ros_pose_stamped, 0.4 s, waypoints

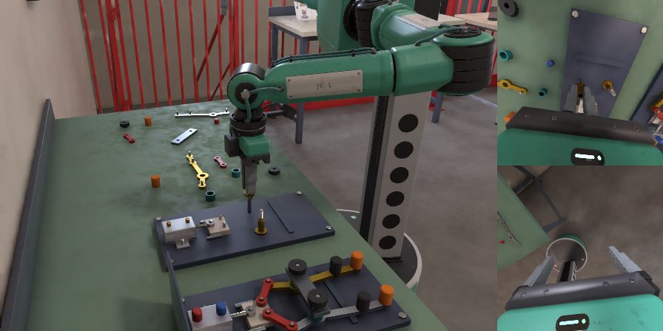R 456 -321 1143, -1 0 -100, -9 -100 0, 110. L 426 614 939, 0 0 -100, -27 96 0, 12. Base. Camera 471 1393 1397, -5 -88 -47, -100 6 0
right_pose: {position: {x: 0.4560, y: -0.3209, z: 1.1434}, orientation: {x: -0.999, y: 0.045, z: 0.003, w: 0.001}}
right_gripper: {position: 0.1100}
left_pose: {position: {x: 0.4259, y: 0.6142, z: 0.9389}, orientation: {x: 0.136, y: -0.991, z: 0.000, w: 0.001}}
left_gripper: {position: 0.0120}
base: {forward: 0.0000, left: 0.0000, turn_left: 0.000}

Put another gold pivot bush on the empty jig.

right_pose: {position: {x: 0.4558, y: -0.3207, z: 1.1435}, orientation: {x: -0.999, y: 0.045, z: 0.003, w: 0.001}}
left_pose: {position: {x: 0.4259, y: 0.6140, z: 0.9293}, orientation: {x: 0.136, y: -0.991, z: 0.000, w: 0.000}}
left_gripper: {position: 0.0000}
